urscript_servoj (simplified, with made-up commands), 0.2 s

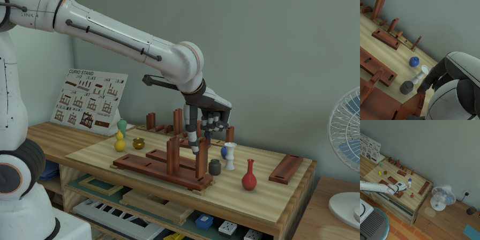R joints 50 -6 119 28 56 -89, 463 -282 152, 7 0 -100, 100 0 7, 30, tips 22 32 176, 22 102 178, 9 64 89, -14 61 80, -31 60 72. Torso joints 405. Base. Camera -319 -694 475, 82 51 -28, 53 -85 0
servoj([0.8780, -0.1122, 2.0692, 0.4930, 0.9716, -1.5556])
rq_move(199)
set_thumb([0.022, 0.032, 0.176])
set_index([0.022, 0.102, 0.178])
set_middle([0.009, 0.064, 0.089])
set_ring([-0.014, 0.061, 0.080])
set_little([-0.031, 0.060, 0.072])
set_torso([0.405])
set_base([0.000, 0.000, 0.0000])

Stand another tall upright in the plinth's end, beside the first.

servoj([0.8770, -0.1115, 2.0721, 0.4946, 0.9663, -1.5561])
rq_move(227)
set_thumb([0.025, 0.063, 0.167])
set_index([0.025, 0.071, 0.169])
set_middle([0.009, 0.063, 0.090])
set_ring([-0.014, 0.061, 0.079])
set_little([-0.030, 0.060, 0.072])
set_base([0.000, 0.000, 0.0006])
